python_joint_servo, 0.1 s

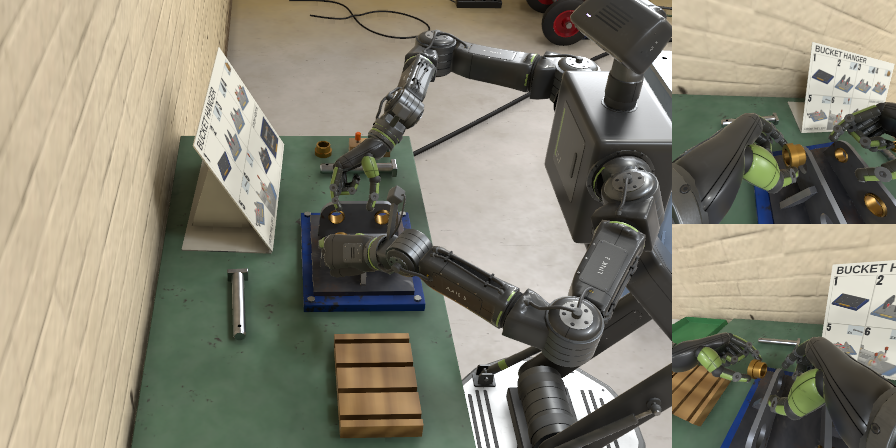R joints 90 27 -87 102 56 -49 101, 531 78 1018, -1 69 -73, 100 2 0, 29, tips 15 16 124, 15 78 126, 6 43 74, -10 40 66, -22 39 60. L joints 68 60 -66 100 90 -38 52, 557 166 983, 1 -76 -65, -100 -2 1, 21, tips 16 -23 124, 16 -72 125, 6 -45 63, -10 -43 56, -22 -42 51. Torso joints 375. Base. Camera 646 1501 2072, -4 -79 -61, -100 3 3
right.servo_j([1.570, 0.476, -1.511, 1.783, 0.979, -0.850, 1.770])
right.gripper.move(0.029)
right.move_thumb(0.015, 0.016, 0.124)
right.move_index(0.015, 0.078, 0.126)
right.move_middle(0.006, 0.043, 0.074)
right.move_ring(-0.010, 0.040, 0.066)
right.move_little(-0.022, 0.039, 0.060)
left.servo_j([1.183, 1.044, -1.160, 1.748, 1.565, -0.659, 0.905])
left.gripper.move(0.021)
left.move_thumb(0.016, -0.023, 0.124)
left.move_index(0.016, -0.072, 0.125)
left.move_middle(0.006, -0.045, 0.063)
left.move_ring(-0.010, -0.043, 0.056)
left.move_little(-0.022, -0.042, 0.051)
torso.move(0.375)
base.move(0.000, 0.000, 0.000)

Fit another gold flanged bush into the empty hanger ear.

right.servo_j([1.610, 0.435, -1.551, 1.812, 0.979, -0.975, 1.765])
right.gripper.move(0.030)
right.move_index(0.015, 0.078, 0.125)
right.move_middle(0.007, 0.044, 0.073)
right.move_little(-0.022, 0.040, 0.059)
left.servo_j([1.183, 1.023, -1.199, 1.756, 1.439, -0.682, 0.954])
left.gripper.move(0.005)
left.move_thumb(0.019, -0.048, 0.116)
left.move_index(0.019, -0.046, 0.117)
left.move_middle(0.006, -0.044, 0.062)
left.move_ring(-0.010, -0.043, 0.055)
left.move_little(-0.021, -0.041, 0.051)
